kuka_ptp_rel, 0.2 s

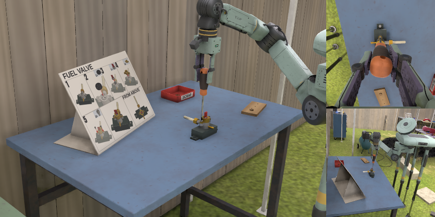R joints 18 120 -65 95 -56 108 -6, 555 272 235, 0 0 -100, 100 9 0, 32. Torso joints 585. Base. Camera -384 1311 631, 70 -63 -35, -66 -75 3

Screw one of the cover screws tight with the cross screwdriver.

PTP_REL {A1 0.04, A2 -0.09, A3 0.13, A4 0.10, A5 -0.10, A6 -0.06, A7 22.15}
GRIP(0.0)
